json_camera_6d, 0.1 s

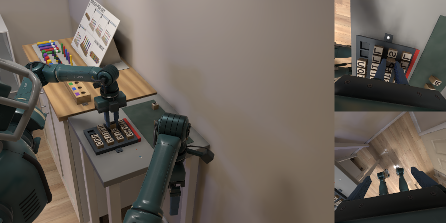R 7 208 883, -3 83 56, 14 56 -81, 110. L -214 43 1327, -3 83 56, 87 -26 42, 23. Base. Camera 837, 3 -83 -56
{"right": {"position": [0.007, 0.208, 0.883], "rotation": [0.989, -0.053, 0.139, 0.144, 0.561, -0.815], "gripper": 0.110}, "left": {"position": [-0.214, 0.043, 1.327], "rotation": [-0.490, -0.503, 0.712, 0.871, -0.256, 0.418], "gripper": 0.023}, "base": [0.000, 0.000, 0.000]}

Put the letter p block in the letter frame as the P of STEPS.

{"right": {"position": [0.007, 0.208, 0.883], "rotation": [0.989, -0.053, 0.139, 0.144, 0.561, -0.815], "gripper": 0.110}, "left": {"position": [-0.214, 0.049, 1.332], "rotation": [-0.490, -0.503, 0.712, 0.871, -0.256, 0.418], "gripper": 0.014}, "base": [0.000, 0.000, 0.000]}
